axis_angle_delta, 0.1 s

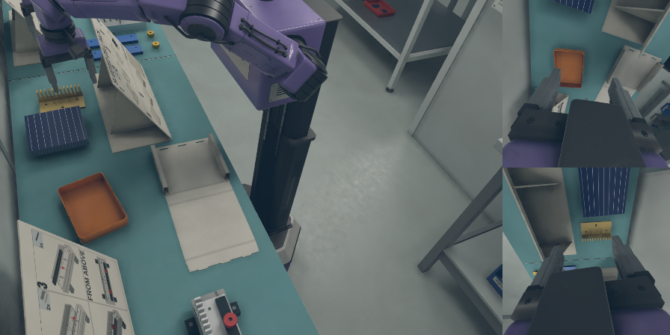R 569 -229 1185, 0 0 -100, 100 4 0, 79. L 559 -7 1176, -1 0 -100, -100 -4 1, 79. Base. Camera 595 883 1820, -36 -55 -75, -89 45 10

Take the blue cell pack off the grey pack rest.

right position: -0.3 -0.1 0.2; rotation: 0.34 -0.94 -0.10 0.2
left position: -0.3 -0.1 0.2; rotation: 0.29 -0.95 -0.07 0.2
base: 4.3 -0.1 -3.7
